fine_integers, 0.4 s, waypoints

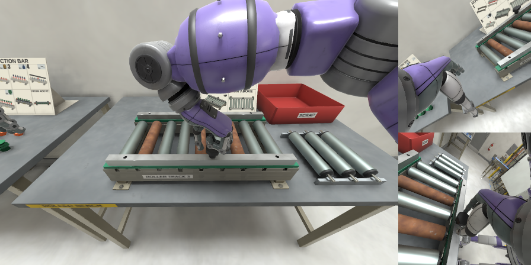R 446 -34 951, 1 0 -100, -21 -98 -1, 27, tips 15 17 124, 15 76 126, 6 43 74, -10 41 66. L 366 386 1031, 0 0 -100, -100 0 0, 96, tips 15 12 123, 21 -106 124, 4 -106 125, -13 -107 122. Base. Head 0 39. Camera 203 0 1199, 78 0 -63, 0 -100 0
44631,-3390,95110,-31188,3369,-80,2726,1525,1729,12449,1481,7595,12588,624,4315,7367,-989,4050,6606,36620,38592,103141,-22210,22212,12,9600,1504,1198,12309,2111,-10565,12424,398,-10619,12530,-1256,-10691,12154,0,0,0,7,6785

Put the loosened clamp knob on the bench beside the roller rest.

44723,-3492,95132,-29422,10930,-103,2708,1535,1670,12451,1475,7560,12587,623,4347,7337,-987,4050,6616,36622,38590,103138,-22210,22215,11,9600,1504,1198,12309,2111,-10565,12424,398,-10619,12530,-1256,-10691,12154,-4,-14,-1,7,6782
